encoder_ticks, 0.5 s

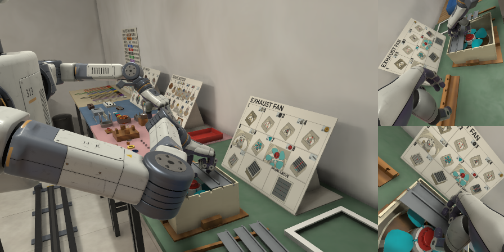R joints 63 4 -85 93 25 -83 70, 517 128 905, 6 -3 -100, 95 30 5, 17, tips 18 25 107, 17 68 108, 6 45 64, -10 43 57, -22 42 51. L joints 98 99 -103 114 105 -53 -32, 420 421 1000, 0 0 -100, -77 64 0, 42, tips 15 -19 124, 23 -76 125, 6 -75 125, -10 -40 66, -21 -39 59. Torso joints 730. Base. Camera 353 -762 1346, 14 95 -29, 98 -17 -8
2770,2095,1083,3111,2337,1106,2845,17,18,25,107,17,68,108,6,45,64,-10,43,57,-22,42,51,3165,3177,871,3347,3243,1450,1688,42,15,-19,124,23,-76,125,6,-75,125,-10,-40,66,-21,-39,59,730,0,0,2048

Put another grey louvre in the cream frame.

2777,2096,1093,3119,2348,1097,2838,2,18,30,105,17,63,106,6,45,64,-10,42,57,-22,42,51,3166,3177,871,3348,3242,1450,1688,42,15,-19,124,24,-76,125,6,-75,125,-10,-40,66,-21,-39,60,730,0,0,2048
